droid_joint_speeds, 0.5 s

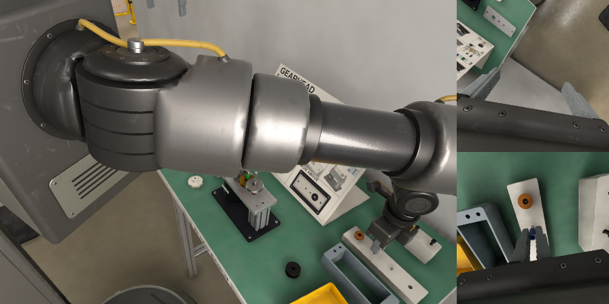R joints 79 61 -124 79 -45 2 -135, 437 -557 875, 0 0 -100, 92 -40 0, 11. L joints 118 18 -110 81 -84 28 150, 582 188 1256, 0 0 -100, 0 100 0, 110. Torso joints 895. Base. Camera -92 -473 1554, 61 41 -68, 55 -83 0

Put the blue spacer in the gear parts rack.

[-0.04, -0.02, 0.00, -0.03, 0.03, 0.00, 0.00, 0.93, 0.00, 0.00, 0.00, 0.00, 0.00, 0.00, 0.00, 0.00, 0.000, 0.000, 0.000, 0.000]
